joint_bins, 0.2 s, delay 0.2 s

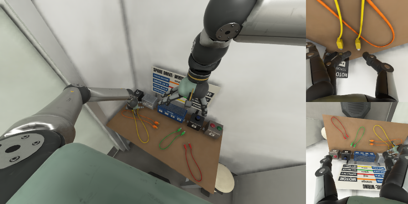R joints 123 15 -92 111 -84 32 97, 410 -4 483, 0 0 -100, 0 100 0, 126, tips 0 -76 145, 23 103 129, 0 74 147, -23 103 129. L joints 65 46 -101 76 -47 -39 64, 606 416 53, 35 35 -87, -64 77 5, 28, tips 0 24 145, 23 -100 131, 0 -22 147, -23 -103 129. Torso joints 911. Base. Camera 127 30 814, 61 23 -76, 35 -94 0

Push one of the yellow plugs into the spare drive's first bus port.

128 128 128 128 128 129 128 255 128 128 128 128 128 128 128 128 128 128 128 128 132 128 122 129 130 129 133 56 128 128 128 128 128 128 128 128 128 128 128 128 127 128 128 128
